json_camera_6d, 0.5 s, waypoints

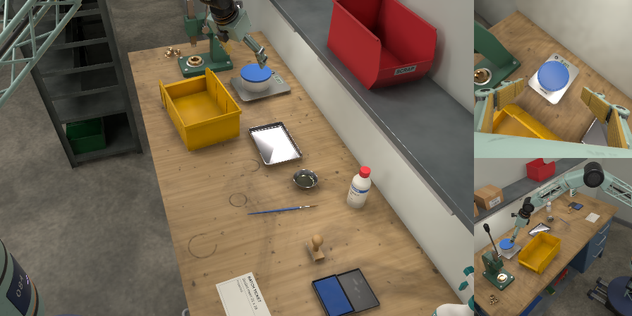R 33 -385 1537, 29 37 88, 79 43 -44, 152. Camera 1007, -1 -70 -71
{"arm": {"position": [0.033, -0.385, 1.537], "rotation": [0.543, -0.823, 0.165, 0.788, 0.431, -0.440], "gripper": 0.152}}

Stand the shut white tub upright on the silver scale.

{"done": true}
